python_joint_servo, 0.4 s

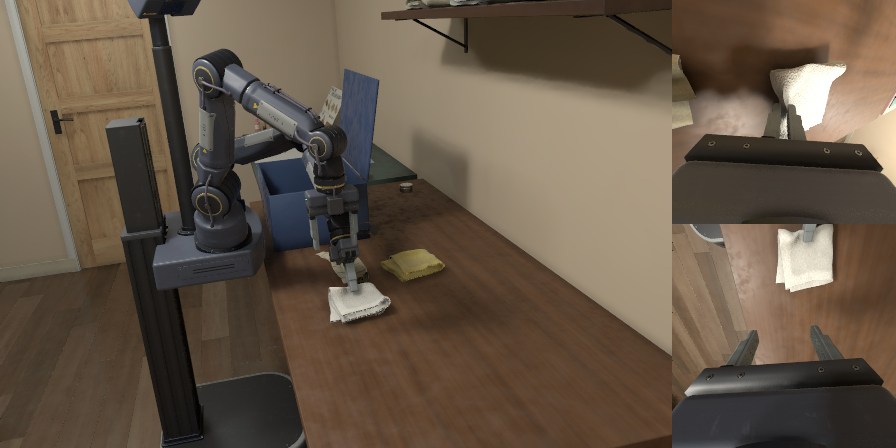R joints 22 9 -25 96 -11 62 -133, 310 -522 231, 0 0 -100, 100 1 0, 75. L joints -35 87 30 65 -46 28 76, 374 -369 36, 0 -55 -84, 0 -84 55, 9. Torso joints 546. Base. Camera 91 -1748 711, 17 93 -33, 98 -21 -8
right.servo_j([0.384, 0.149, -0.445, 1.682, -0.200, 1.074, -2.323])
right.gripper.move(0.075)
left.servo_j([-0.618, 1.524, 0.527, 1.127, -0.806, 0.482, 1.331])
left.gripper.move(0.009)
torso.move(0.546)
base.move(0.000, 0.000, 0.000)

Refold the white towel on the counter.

right.servo_j([0.384, 0.150, -0.445, 1.683, -0.200, 1.072, -2.323])
left.servo_j([-0.673, 1.491, 0.550, 1.043, -0.774, 0.693, 1.332])
left.gripper.move(0.005)
